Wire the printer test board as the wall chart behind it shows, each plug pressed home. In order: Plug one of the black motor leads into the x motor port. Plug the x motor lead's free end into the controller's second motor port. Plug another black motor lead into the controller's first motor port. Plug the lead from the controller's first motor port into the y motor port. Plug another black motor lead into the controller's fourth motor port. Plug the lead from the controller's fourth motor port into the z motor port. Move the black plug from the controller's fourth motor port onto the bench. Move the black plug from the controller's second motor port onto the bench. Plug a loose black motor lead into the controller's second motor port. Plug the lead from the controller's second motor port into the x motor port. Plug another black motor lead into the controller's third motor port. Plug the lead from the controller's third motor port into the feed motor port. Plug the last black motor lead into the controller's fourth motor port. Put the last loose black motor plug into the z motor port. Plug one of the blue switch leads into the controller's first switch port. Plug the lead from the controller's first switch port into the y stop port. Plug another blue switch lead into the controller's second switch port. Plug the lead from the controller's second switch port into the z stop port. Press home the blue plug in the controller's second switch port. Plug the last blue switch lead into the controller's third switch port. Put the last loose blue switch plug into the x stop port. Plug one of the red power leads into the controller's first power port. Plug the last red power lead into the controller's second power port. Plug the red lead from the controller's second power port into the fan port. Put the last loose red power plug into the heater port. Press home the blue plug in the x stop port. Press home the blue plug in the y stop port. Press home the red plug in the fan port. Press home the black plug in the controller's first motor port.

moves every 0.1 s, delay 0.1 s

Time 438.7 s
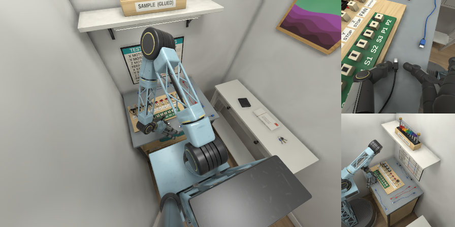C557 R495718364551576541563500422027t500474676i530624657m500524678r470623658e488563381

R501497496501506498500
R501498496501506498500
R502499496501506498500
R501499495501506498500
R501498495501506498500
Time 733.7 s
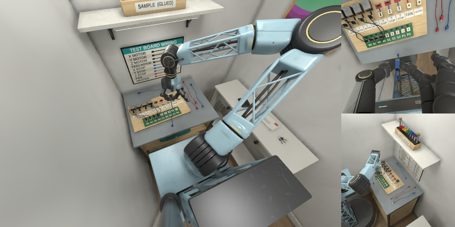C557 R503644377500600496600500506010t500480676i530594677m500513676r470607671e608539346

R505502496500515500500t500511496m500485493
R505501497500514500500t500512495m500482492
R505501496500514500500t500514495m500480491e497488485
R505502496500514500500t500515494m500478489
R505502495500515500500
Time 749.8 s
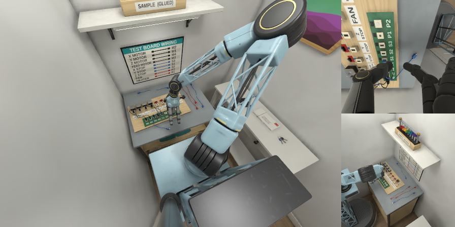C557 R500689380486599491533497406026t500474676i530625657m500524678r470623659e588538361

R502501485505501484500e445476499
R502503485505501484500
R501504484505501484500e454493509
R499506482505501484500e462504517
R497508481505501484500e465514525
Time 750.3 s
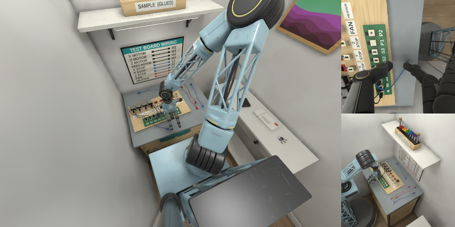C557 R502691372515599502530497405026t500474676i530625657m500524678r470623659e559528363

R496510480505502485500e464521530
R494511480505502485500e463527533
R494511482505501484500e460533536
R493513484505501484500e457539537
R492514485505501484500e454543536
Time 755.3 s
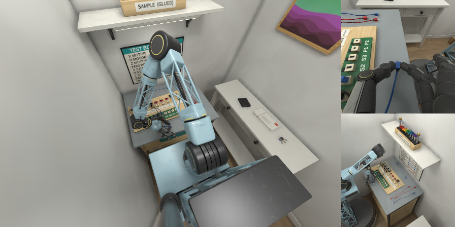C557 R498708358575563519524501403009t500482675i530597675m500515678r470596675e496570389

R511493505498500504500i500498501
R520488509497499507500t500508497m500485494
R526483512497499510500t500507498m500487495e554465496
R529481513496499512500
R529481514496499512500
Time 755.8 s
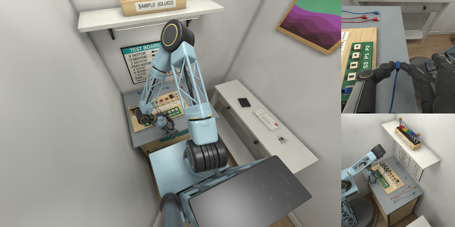C557 R506703362567572517525500403009t500482676i530595677m500515678r470595676e510560388

R526484515496499511500
R524485515497499510500m500486494
R524485516497498510500e554468475
R524484515497497510500
R523485516497497510500
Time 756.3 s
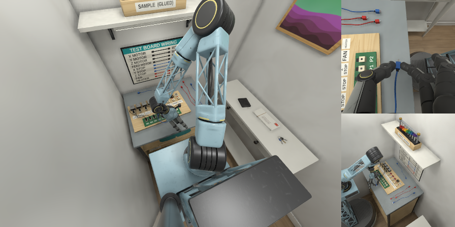C557 R519695369552584514528498404009t500482676i530594677m500515678r470595676e540541378

R524485517497497510500e538464456
R526485520497497511500t500508497m500485494e527460447
R526486522497496512500e518461446
R523487524497494513500t500509496m500482492e512468452
R519489531497491511500t500511496m500480491e514479465
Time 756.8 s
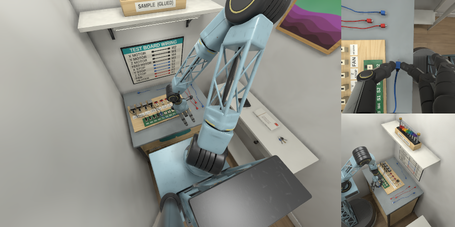C557 R532687381532594511536499407009t500483675i530594677m500515678r470595676e559519351

R515491536497488509500t500512495m500477489
R510494541497486507500t500514494m500475488
R505495545497485506500t500516493m500473486
R498497544497485506500
R492498541497485506500t500515494
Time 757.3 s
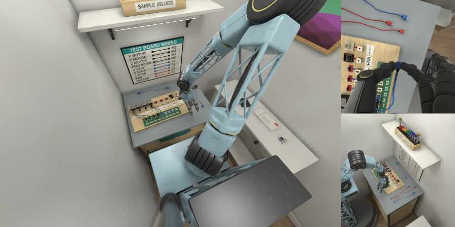C557 R536684400518598511555499416008t500483675i530594677m500514678r470595676e569519347

R489499535498485505500
R486499530499485503500
R483499527500484501500
R483499526500484501500
R483499526500484501500
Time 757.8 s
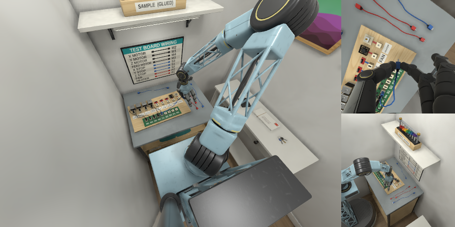C557 R529684416509599510576500435008t500483675i530594677m500514678r470595676e579528355

R484498527500484501500
R483498526500484501500
R481499524500485501500
R482500522500485501500
R481500522500484501500
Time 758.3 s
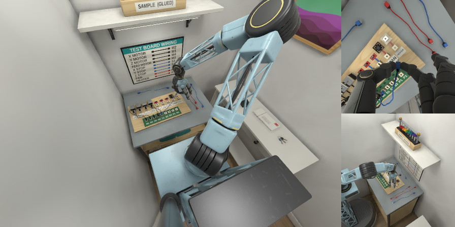C557 R519683431504599511592501462008t500483675i530594677m500514678r470595676e582539365

R482500520499484500500
R482500518499484500500
R480500516499484500500
R477501515499484501500
R475501514499484501500
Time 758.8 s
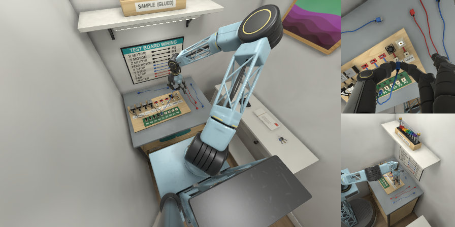C557 R509683440501600510599500490008t500483675i530594677m500514678r470595676e583548374

R474500512500485500500
R473498510500485500500
R472498508499484500500
R474498506499484501500
R475499505499484501500
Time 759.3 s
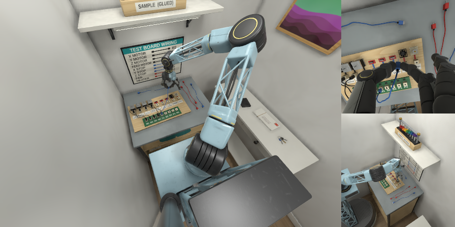C557 R495683445498600508598501519008t500483675i530594677m500514678r470595676e579556382

R476498502499484500500
R477497501499484500500
R479497500499485500500
R480497499499485499500
R479498498499484499500
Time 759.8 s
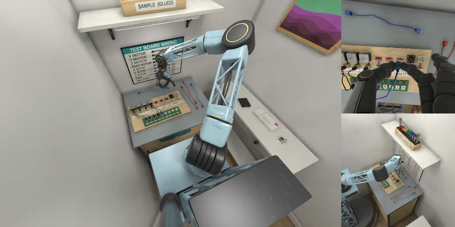C557 R484681446497600505590501543008t500483675i530594677m500514678r470595676e575561386

R480499497498484499500
R482499498498485499500
R482499498499485498500
R481501496499484498500
R481501495498484499500
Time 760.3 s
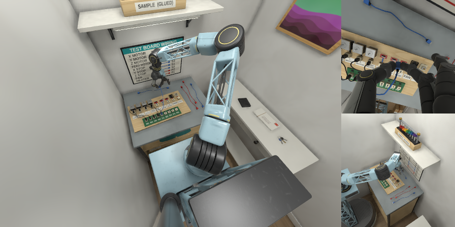C557 R473681444499600502573500569008t500483675i530594677m500514678r470595676e568567392

R482500495498484499500
R481499494499484499500
R480498493499484499500
R480498493498485498500
R482498494498486498500
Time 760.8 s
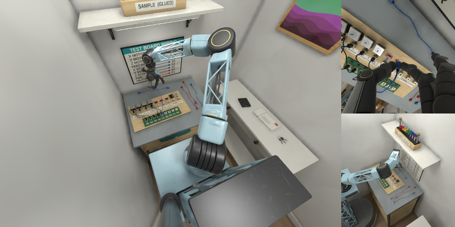C557 R465681441500600499552501585008t500483675i530594677m500514678r470595676e563570395

R484499494499487499500t500512495m500476488r500499500
R489499495499490499500t500511496m500479490
R493499496499493499500t500512495m500476488
R495499497500496500500t500511496m500479490
Rt500506498i500499500m500486494r500499500
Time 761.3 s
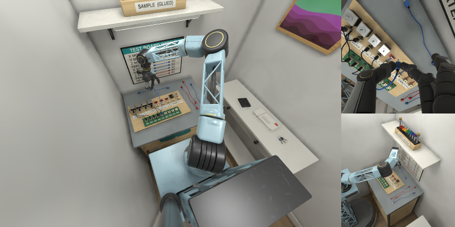C557 R458680438503600497535502594008t500483675i530594677m500514678r470594676e557573397

hold
Rr500501500
Ri500501500
R501500499499501499500
R502500498498503498500
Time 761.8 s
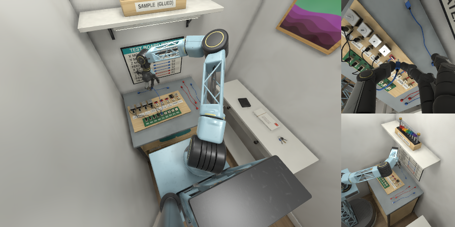C557 R458680438503600497535501594009t500482676i530594677m500514678r470594676e557573397

R503501495497507496500
R504501492496510494500
R506501492495512493500t500508497m500485494
R507502492495512493500t500509496m500483492
R507502492495512493500t500511496m500480491
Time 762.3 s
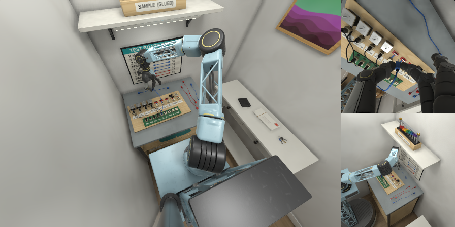C557 R461680435510599490550504587009t500482676i530594677m500514678r470594676e553572397

R507502491495512492500t500513495m500478489
R507503491495512492500t500514494m500475488
R507504490494512493500t500516493m500473486
R511506489493512494500
R515508489493512494500t500515494
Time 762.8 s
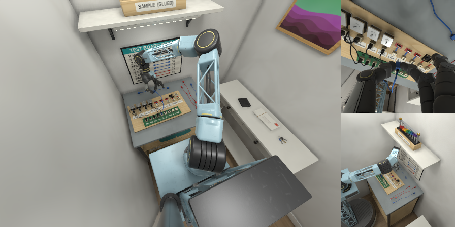C557 R465682430519595477568504573008t500483675i530594677m500514678r470594676e548573398

R518510490493512494500
R521512491492512494500
R522515494492512495500
R521518496493512495500
R518520498493511495500
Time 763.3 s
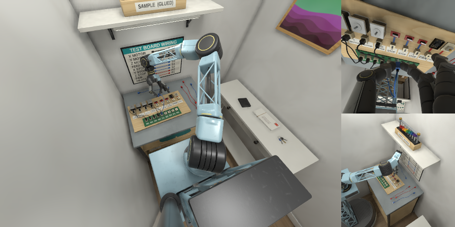C557 R476689425522589459584505554008t500483675i530594677m500514678r470594676e552579400

R515522500492509495500t500510496i500499500m500481491r500499500
R513524501493506496500t500508497m500483493
R509524502494504497500t500506498m500487494
R506519501495503497500
R504515501497502498500i500501500m500487495r500501500
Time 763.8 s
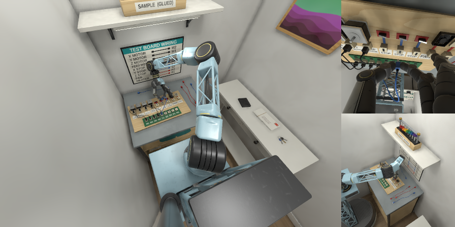C557 R482701425522582447590505544009t500482675i530593677m500514678r470593677e551591404

R502508501499501499500
R502504499
hold
hold
R500499500
hold
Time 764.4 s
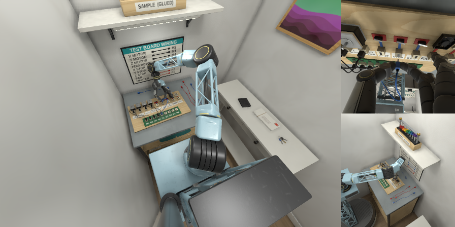C557 R482703425522581446590504543009t500482675i530594677m500514678r470594676e551593405

hold
hold
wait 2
R500503499501501500500
R500507498503502500500
R501509499
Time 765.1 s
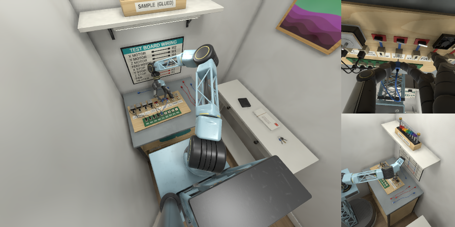C557 R482704425522581446591504542009t500482675i530594677m500514678r470594676e551593405

R501509500
R501508500
R500505500
R500503500
R500504500
